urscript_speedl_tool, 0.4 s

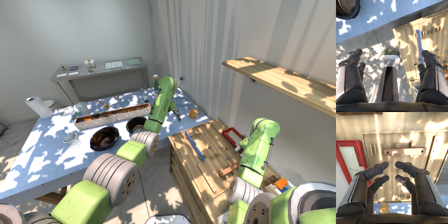R 441 651 320, 0 100 -1, -92 0 -40, 14, tips 19 -14 146, 18 15 146, -18 15 146, -18 -15 147. L 2 547 519, 0 100 0, 100 0 6, 126, tips 18 74 147, 18 -74 147, -18 -74 147, -18 74 147. Base. Camera 841, 0 69 73, 100 0 0

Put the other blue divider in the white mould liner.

speedl(in_tool([-0.167, 0.099, 0.013, 0.00, 0.00, 0.00]), a=5) # right
rq_move(228) # right
set_thumb([0.000, 0.000, 0.000]) # right
set_index([0.000, 0.000, 0.000]) # right
set_middle([0.000, 0.000, 0.000]) # right
set_ring([0.000, 0.000, 0.000]) # right
speedl(in_tool([0.000, 0.000, 0.000, 0.00, 0.00, 0.00]), a=5) # left
rq_move(0) # left
set_thumb([0.000, 0.000, 0.000]) # left
set_index([0.000, 0.000, 0.000]) # left
set_middle([0.000, 0.000, 0.000]) # left
set_ring([0.000, 0.000, 0.000]) # left
set_base([0.000, 0.000, 0.000])
